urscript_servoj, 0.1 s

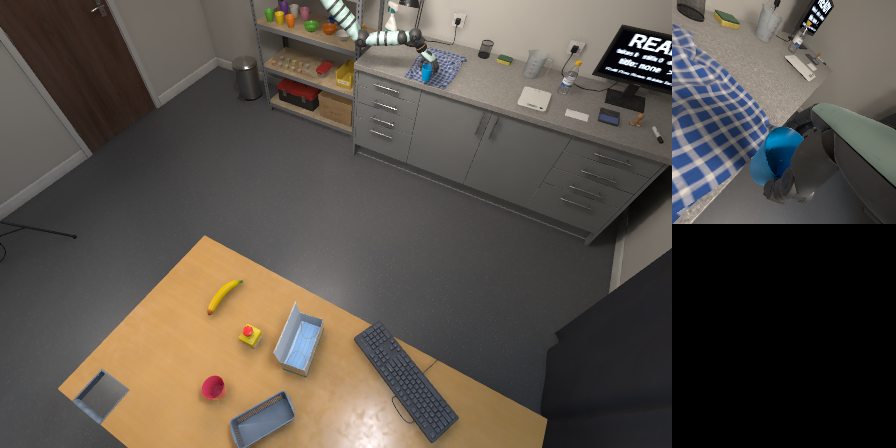R joints -14 38 70 -1 -71 0, 667 188 179, 0 0 -100, 97 25 0, 66, tips 15 8 124, 24 89 125, 5 90 125, -14 83 122, -36 84 110. Torso joints 401. Base. Camera 1283 -1953 1442, -31 51 -80, 86 52 0
servoj([-0.2493, 0.6582, 1.2271, -0.0156, -1.2428, 0.0079])
rq_move(79)
set_thumb([0.015, 0.008, 0.124])
set_index([0.024, 0.089, 0.125])
set_middle([0.005, 0.090, 0.125])
set_ring([-0.014, 0.083, 0.122])
set_little([-0.036, 0.084, 0.110])
set_torso([0.401])
set_base([0.000, 0.000, 0.0000])

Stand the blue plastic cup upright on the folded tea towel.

rq_move(119)
set_thumb([0.015, 0.014, 0.124])
set_index([0.024, 0.085, 0.125])
set_middle([0.005, 0.088, 0.125])
set_base([0.006, 0.046, 0.0003])
